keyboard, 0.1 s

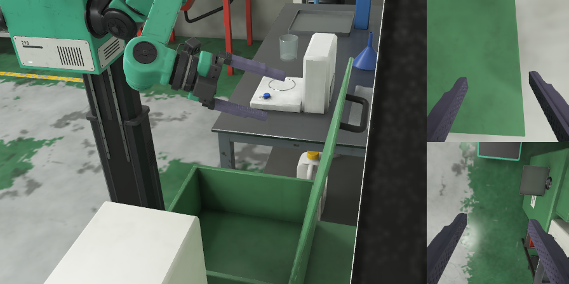R -511 292 977, 0 100 0, 95 0 -31, 80. L 66 422 760, 93 36 -3, 35 -93 -12, 80. Camera 1669, -4 56 83, 100 8 0

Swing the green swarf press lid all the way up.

L> a1
